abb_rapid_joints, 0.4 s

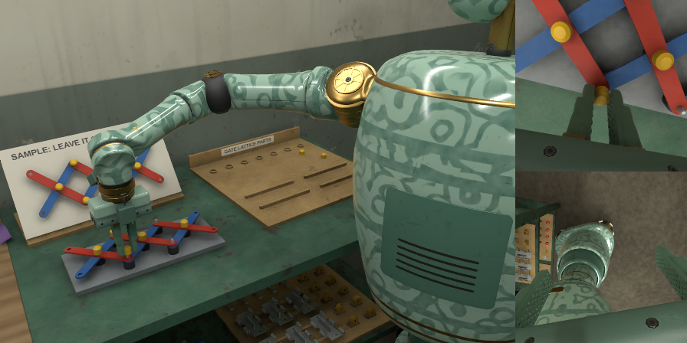R joints 137 51 -96 123 -96 120 -148, 344 -201 332, 0 0 -100, 0 -100 0, 110. L joints 141 95 57 85 -59 -95 -83, -265 581 63, 0 0 -100, 93 -37 0, 16. Torso joints 321. Base. Camera -804 -140 628, 74 53 -42, 57 -82 -3
T_ROB_R: MoveAbsJ [137.2,51.0,-95.9,123.2,-96.4,120.1,-147.8], vmax, fine, tool0;
T_ROB_R: g_MoveTo 110.0;
T_ROB_L: MoveAbsJ [140.8,95.4,57.2,85.1,-58.6,-95.1,-82.8], vmax, fine, tool0;
T_ROB_L: g_MoveTo 15.7;
Set_torso [321.0];
Set_base [0.0,0.0,0.0];

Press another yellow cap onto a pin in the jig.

T_ROB_L: MoveAbsJ [141.3,95.6,57.6,84.8,-59.0,-93.9,-83.3], vmax, fine, tool0;
T_ROB_L: g_MoveTo 0.3;
